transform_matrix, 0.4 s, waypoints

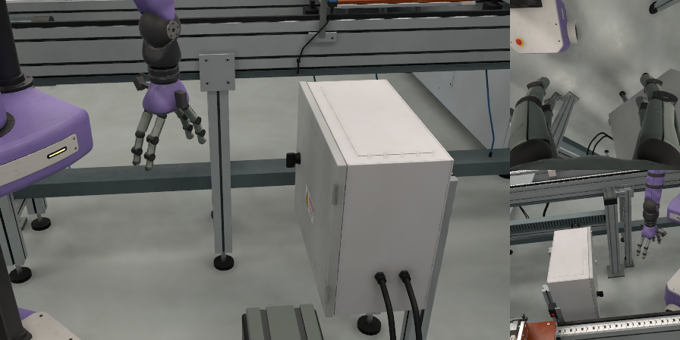R 141 361 730, 0 0 -100, 0 100 0, 126, tips 18 -74 147, 18 74 147, -18 74 147, -18 -74 147. Camera 940 -332 1266, -56 67 -49, 77 64 0
matrix: -1.000 -0.002 0.000 0.141 -0.002 1.000 0.003 0.361 0.000 0.003 -1.000 0.730; gripper: 0.126; thumb: 0.018 -0.074 0.147; index: 0.018 0.074 0.147; middle: -0.018 0.074 0.147; ring: -0.018 -0.074 0.147

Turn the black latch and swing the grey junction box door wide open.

matrix: -0.954 -0.300 0.029 0.114 -0.272 0.899 0.344 0.501 -0.129 0.320 -0.938 0.688
